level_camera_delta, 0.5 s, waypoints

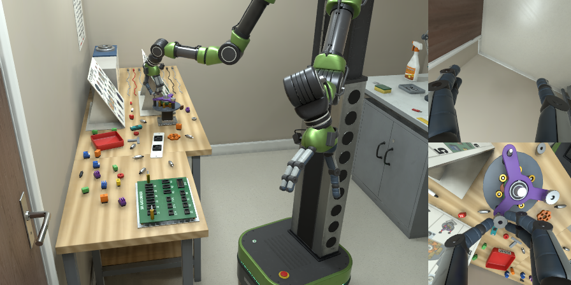R -297 686 2005, 6 100 -4, 83 -7 -56, 17, tips 0 -18 145, 12 16 146, -12 16 146. L 231 514 828, -15 88 -46, 87 33 35, 126, tips 0 75 145, 12 -74 147, -12 -74 147. Base. Camera 1654, 0 43 90, 100 -1 0

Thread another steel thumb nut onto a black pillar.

R500503502500500500485t500507498i500494498m500494498 L500500500500500500500 B500500500
